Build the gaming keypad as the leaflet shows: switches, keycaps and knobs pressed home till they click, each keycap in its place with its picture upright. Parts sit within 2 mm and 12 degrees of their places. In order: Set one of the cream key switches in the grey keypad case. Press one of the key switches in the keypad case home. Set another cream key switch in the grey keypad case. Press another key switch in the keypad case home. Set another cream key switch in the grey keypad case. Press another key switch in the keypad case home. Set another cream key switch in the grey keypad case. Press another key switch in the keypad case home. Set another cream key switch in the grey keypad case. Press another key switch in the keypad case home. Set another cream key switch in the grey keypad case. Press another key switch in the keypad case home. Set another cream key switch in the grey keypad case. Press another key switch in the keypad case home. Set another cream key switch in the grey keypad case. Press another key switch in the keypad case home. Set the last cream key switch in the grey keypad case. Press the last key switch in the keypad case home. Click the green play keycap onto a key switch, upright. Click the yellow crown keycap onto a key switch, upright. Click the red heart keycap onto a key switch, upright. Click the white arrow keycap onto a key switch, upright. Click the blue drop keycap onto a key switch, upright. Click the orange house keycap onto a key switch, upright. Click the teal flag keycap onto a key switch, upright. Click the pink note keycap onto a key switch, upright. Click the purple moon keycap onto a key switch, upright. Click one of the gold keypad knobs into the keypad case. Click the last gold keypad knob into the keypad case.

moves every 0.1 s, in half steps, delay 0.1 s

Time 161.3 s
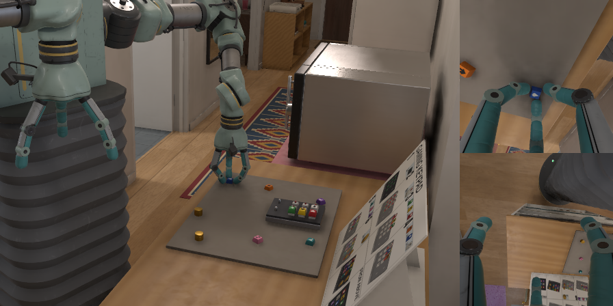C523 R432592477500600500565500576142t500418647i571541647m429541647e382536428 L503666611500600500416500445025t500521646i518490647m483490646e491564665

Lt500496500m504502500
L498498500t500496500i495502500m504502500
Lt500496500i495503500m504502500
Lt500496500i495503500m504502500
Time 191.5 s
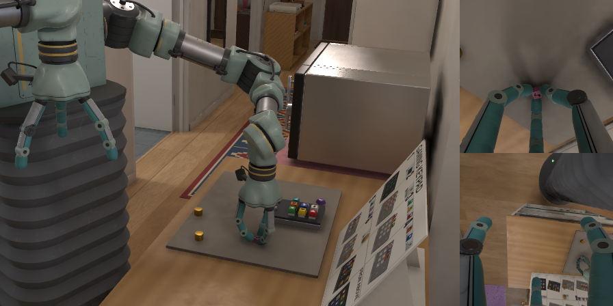C523 R432592477500600500565500576142t500418647i571541647m429541647e382536428 L519666534500600500552500585015t500515647i513492646m486492646e517591603

hold
L498492500
L498486500
L498476500
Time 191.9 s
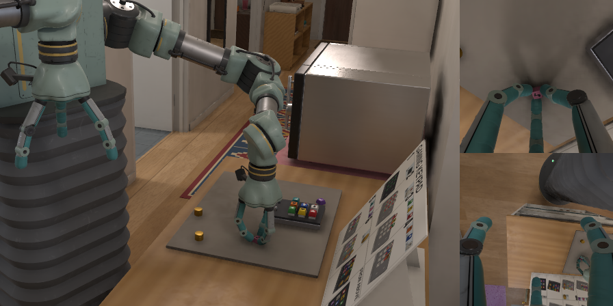C523 R432592477500600500565500576142t500418647i571541647m429541647e382536428 L519666534500600500552500585015t500515647i513492647m486492646e517590603

L499468502500498500500
L507456511500492500500
L516448523500486500500
L535450543500480500500
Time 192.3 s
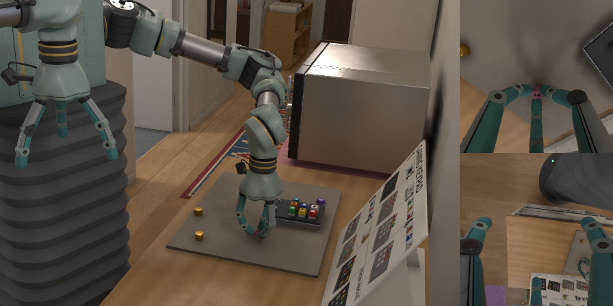C523 R432592477500600500565500576142t500418647i571541647m429541647e382536428 L520660535500600500550500587015t500515647i513492647m486492646e518587606

L552458564500476500500
L565474581500474500500
L569488590502474500500
L573496590502474500500e491482556
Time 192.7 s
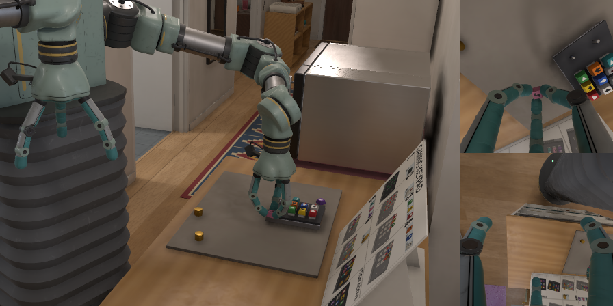C523 R432592477500600500565500576142t500418647i571541647m429541647e382536428 L530653547500600500536500593015t500515647i513492647m487492646e517582618

L572496586500474500500e491478549
L571496582500474498500e490484544
L563498575500474498500
L547500559500476498500
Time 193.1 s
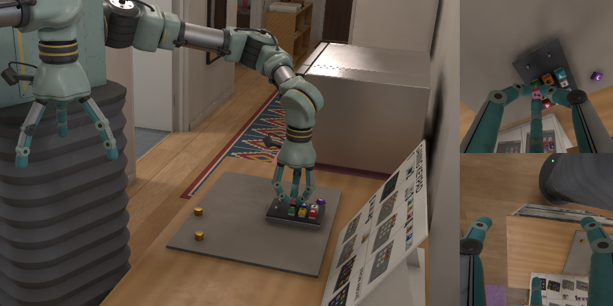C523 R432592477500600500565500576142t500418647i571541647m429541647e382536428 L544653563500600500520500598015t500515647i513492647m487492646e515579627

L532502538500480500500
L512504518502488500500
L503504505502494500500
L498504500
